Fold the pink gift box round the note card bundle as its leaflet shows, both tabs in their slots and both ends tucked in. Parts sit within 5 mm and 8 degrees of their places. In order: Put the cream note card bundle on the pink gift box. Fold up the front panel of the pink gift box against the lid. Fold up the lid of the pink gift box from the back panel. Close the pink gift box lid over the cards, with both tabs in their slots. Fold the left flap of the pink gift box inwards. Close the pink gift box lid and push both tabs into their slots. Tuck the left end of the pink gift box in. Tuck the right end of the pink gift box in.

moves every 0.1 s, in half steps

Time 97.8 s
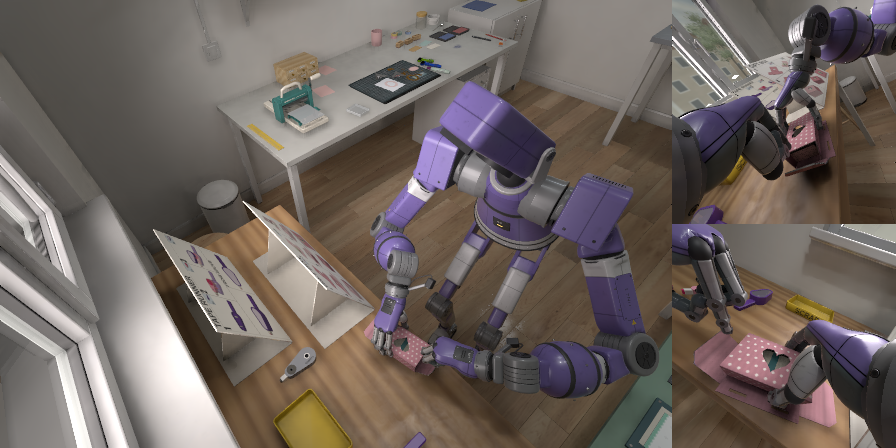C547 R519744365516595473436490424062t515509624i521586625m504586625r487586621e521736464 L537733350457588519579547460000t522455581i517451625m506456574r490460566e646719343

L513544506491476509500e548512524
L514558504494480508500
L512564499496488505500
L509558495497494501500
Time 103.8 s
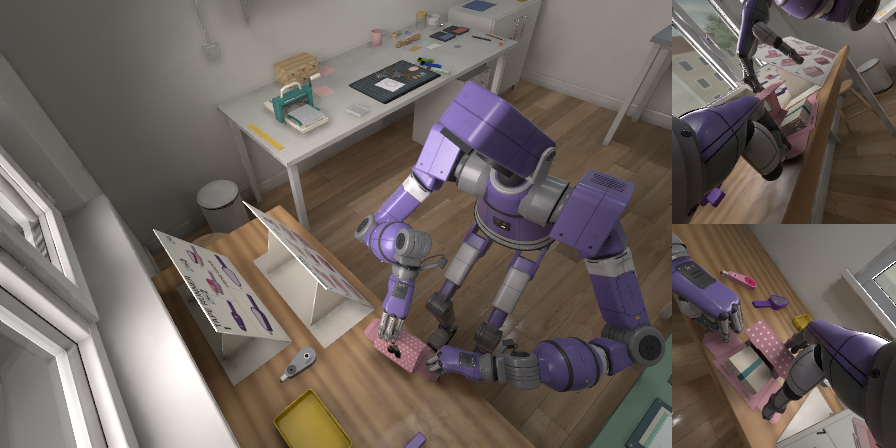C547 R519724371490600500464496407096t515491624i521603625m504603625r487603621e508723448 L540748349449586508581551470000t521456580i517452625m506456574r490460566e655724350

hold
R499502497 Li501507497
hold
R499500497
R499500497 Li501509497
hold
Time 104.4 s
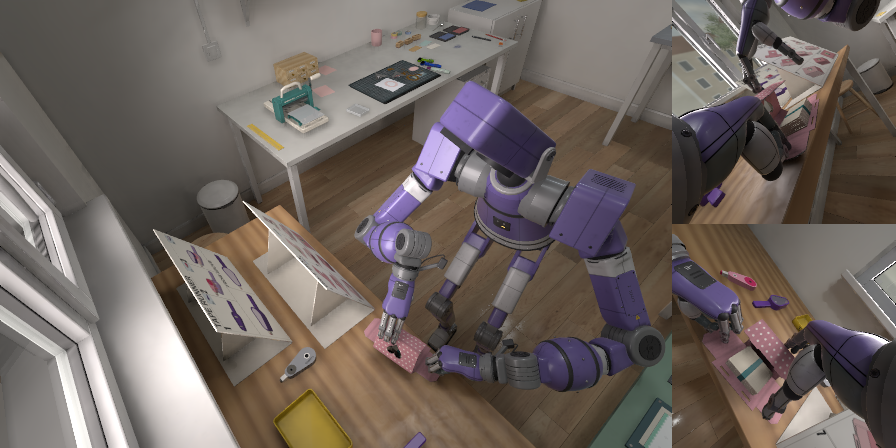C547 R519724371490600500464496407096t515491624i521603625m504603625r487603621e508723448 L540748349449586508581551470000t521456580i517452625m506456574r490460566e655724350

R498502499
R497504503498500499500 Li501508497
R497506507497500501500
R504508515
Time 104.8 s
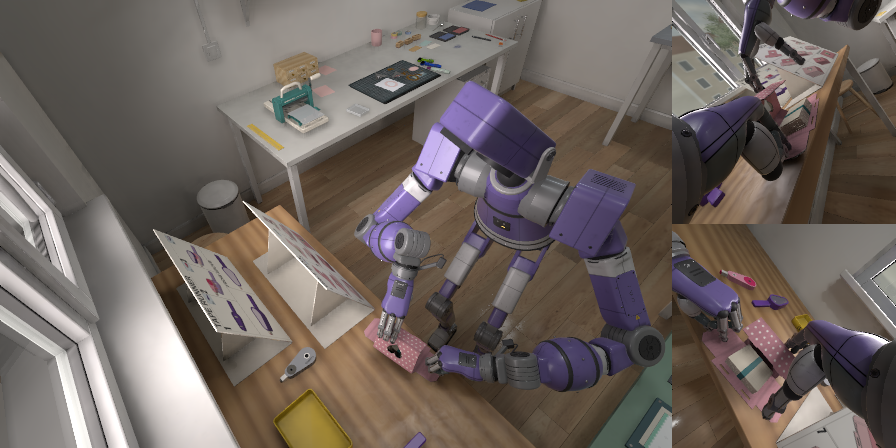C547 R518725372490599499464495407096t515491624i521603625m504603625r487603621e508724449 L540748349449586508581551470000t521456580i517452624m506456574r490460566e655724350

R513510519
R520514523
R521518525
R521522527
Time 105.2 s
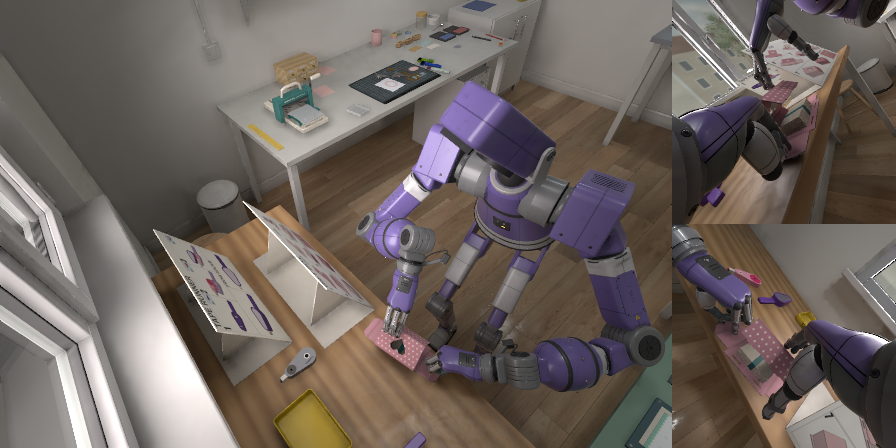C547 R523728377490599498464495407096t515491624i521603625m504603625r487603621e509726454 L540748349449586508581551470000t521456580i517452624m506456574r490460566e655724350

R520526524i500499500
R516526518
R511524514 Li501507497
R508520510
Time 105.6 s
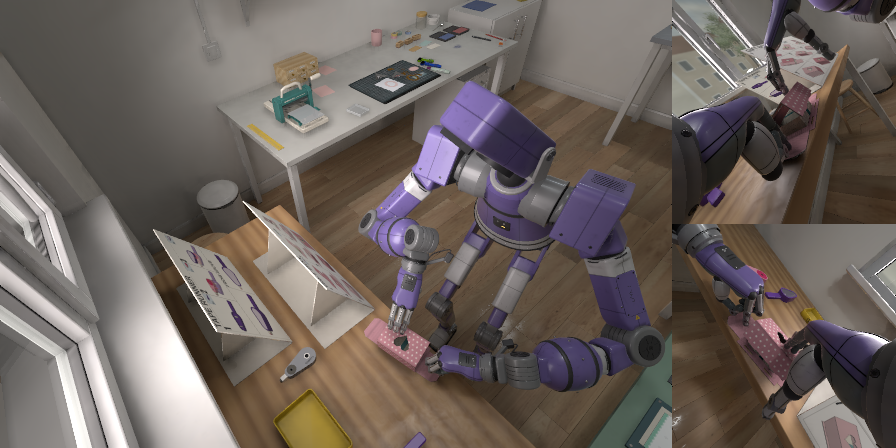C547 R526733382490599498464495407096t515491624i521602625m504603625r487603621e511729460 L540748349449586508581551470000t521456580i517453624m506456574r490460566e655724350

R506518505 Li501506498
R502512501
Ri501499501
hold
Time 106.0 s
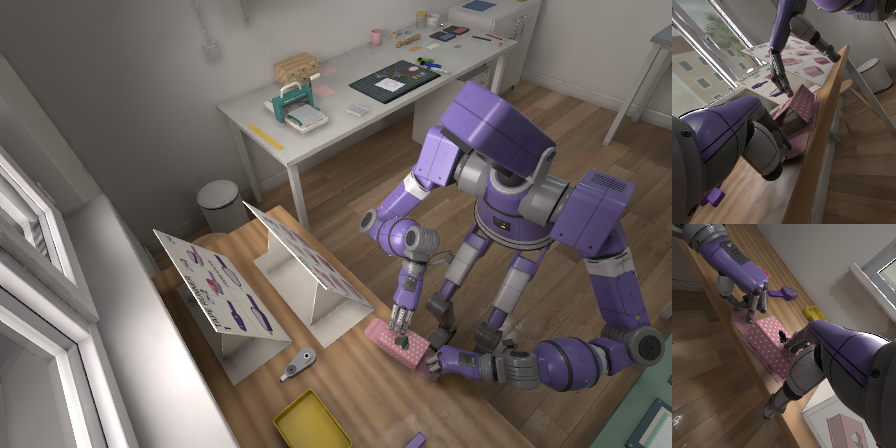C547 R527735382490599498464495407096t515491624i521602625m504603625r487603621e512730462 L540748349449586508581551470000t521456580i517452624m506456574r490460566e655724350

hold
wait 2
R500502500i500501500
R500504500
R500506500
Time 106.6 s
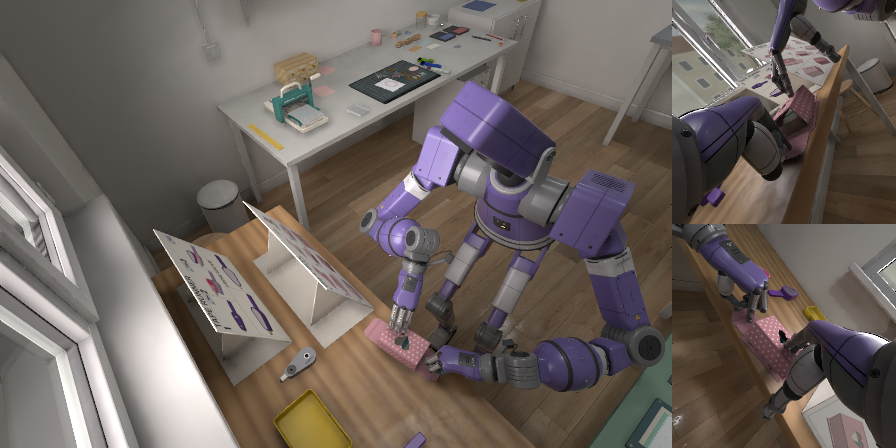C547 R527735382490599498464495407096t515491624i521602625m504603625r487603621e512730462 L540748349449586508581551470000t521456580i517452624m506456574r490460566e655724350

R500508500
Li501505498
hold
hold
Ri499501500 Li501505498
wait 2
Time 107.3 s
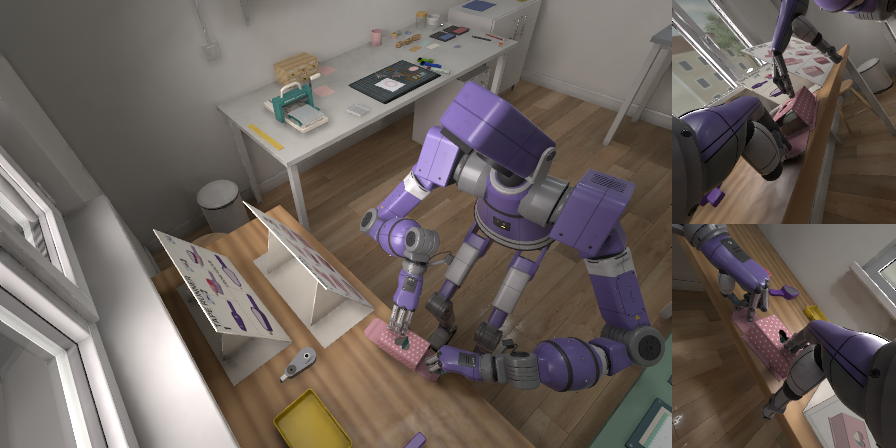C547 R527736382490599498464495407096t515491624i521602625m504603625r487603621e512730463 L540748349449586508581551470000t521456580i517453624m506456574r490460566e655724350

Ri500501500
hold
R500502500
hold
R500502500
R500502500
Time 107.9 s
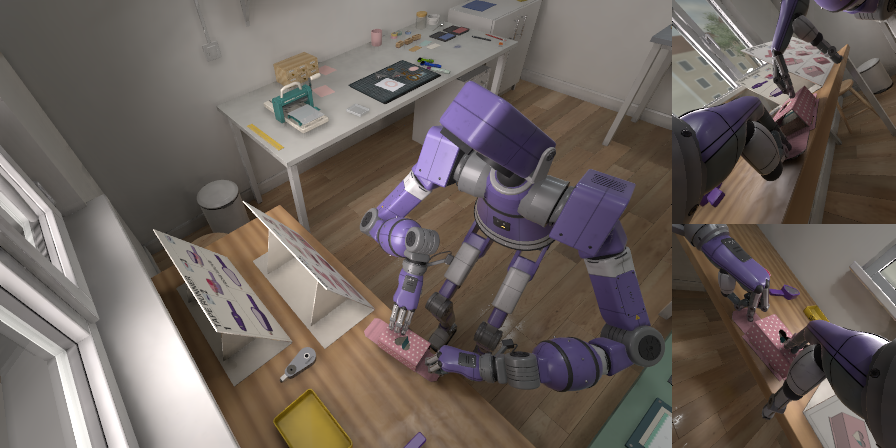C547 R527736383490599499464495407096t515491624i521603625m504603625r487603621e512730463 L540748349449586508581551470000t521456580i517453624m506456574r490460566e655724350

hold
Li501504498
hold
Li500503498
Li500503498
Ri501500500 Li500502499
Li500501499
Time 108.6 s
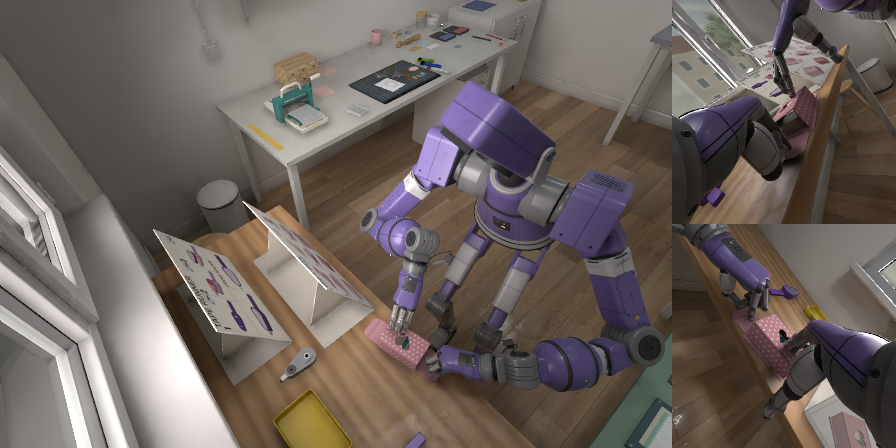C547 R527737383490599499464495407096t515491624i521602625m504603625r487603621e512730463 L540748349449586508581551470000t521456580i517453624m506456574r490460566e655724350

Li500501499
Li500500499
Ri500501499
R501502498 Li500499500
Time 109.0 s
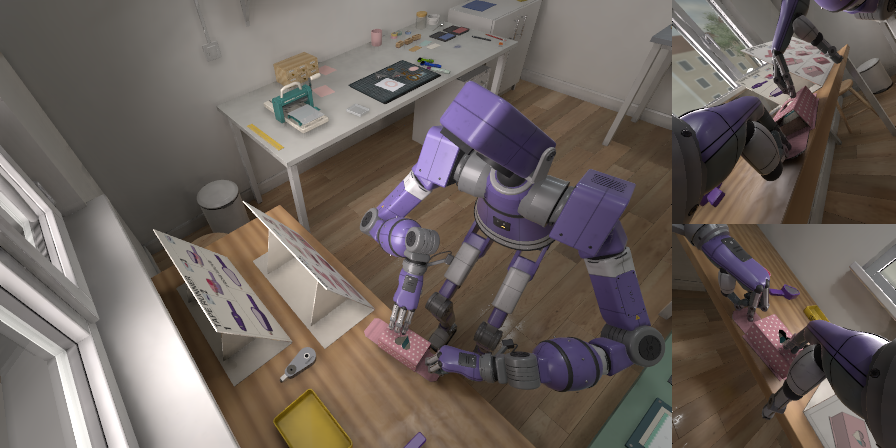C547 R527737383490599499464495407095t515491624i521600626m504603625r487603621e512730463 L540748349449586508581551470000t521456580i517452624m506456574r490460566e655724350

R501504498i500502499
R500506500i500503498 Li499498500
Ri500505497 Li499497500
R498506499i500506497
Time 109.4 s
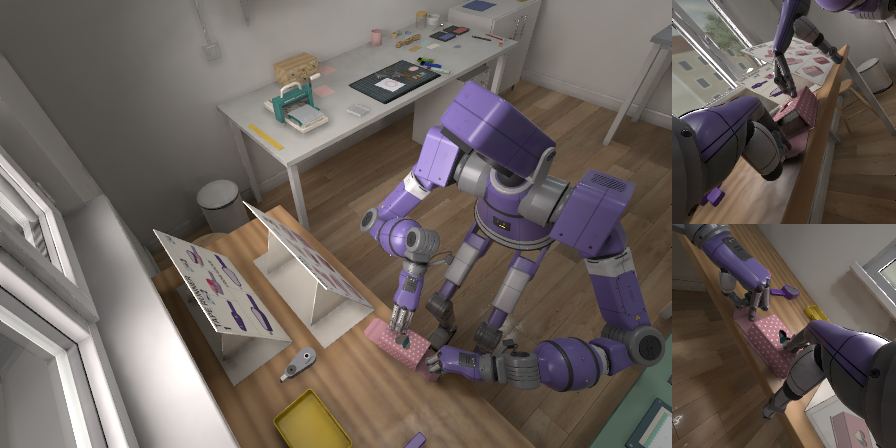C547 R527737383490599498464495407095t515491624i521600626m504603625r487603621e513730463 L540748349449586508581551470000t521456580i517452625m506456574r490460566e655724350

Ri500507497 Li499497500
R498506499i500508496 Li499497500
Ri500508496 Li499496501
Ri501508496m501498501
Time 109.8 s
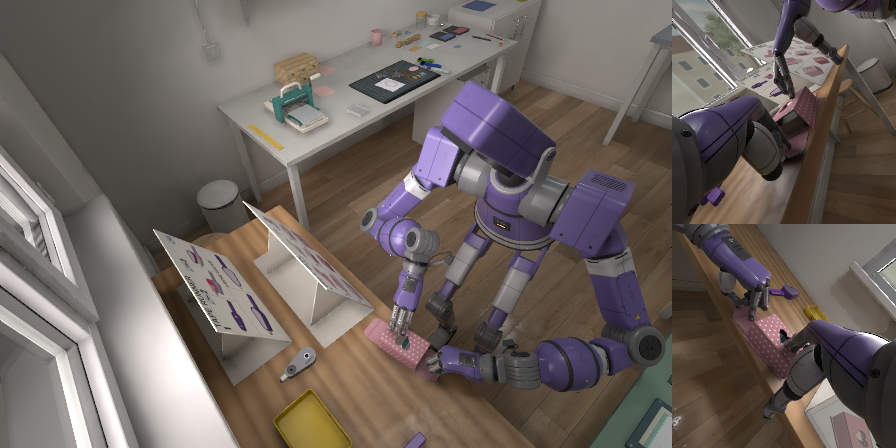C547 R527737383490599498464494407096t515491624i521604625m503604625r487603621e513730464 L541748349449586508581551470000t521456580i517451625m506456574r490460566e655724350

Ri501507496m501497501 Li499496501
Ri501501499 Li499496501
Ri500497501 Li499495501
Ri500497501m501496501
Ri500499500 Li499494501
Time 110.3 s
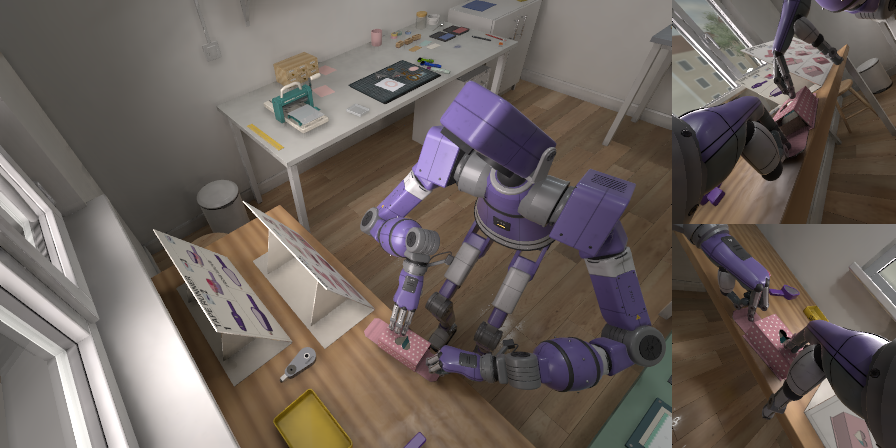C547 R527737383489599498464494407096t515491624i521603625m504604625r487603621e513730464 L541748349449586508581551470000t521456580i517450625m506456574r490460566e656724350

Li499495501
hold
hold
Ri500503499
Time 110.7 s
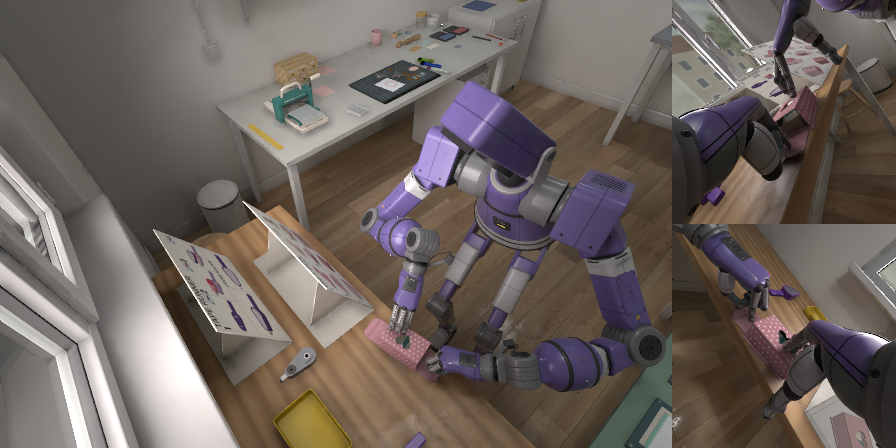C547 R527737382489599497464494407094t515491624i521600626m504602625r487603621e513730464 L541748349449586508581551470000t521456580i517450625m506456574r490460566e656724350

hold
R501506503i500504498
Li499495501
Rm500499500
R498504499i500504498
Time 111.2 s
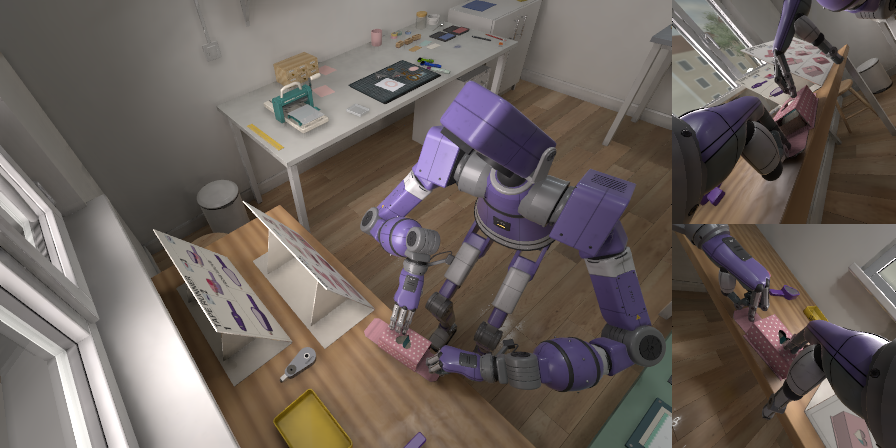C547 R527737383489599497464494407095t515491624i521601626m504602625r487603621e513730464 L541748349449586508581551470000t521456580i517450625m506456574r490460566e656724350

R498500499i500504498
R497498497i500505498 Li499494501
R496498494i500506497
R494498493i500507497m500501500 Li499494501
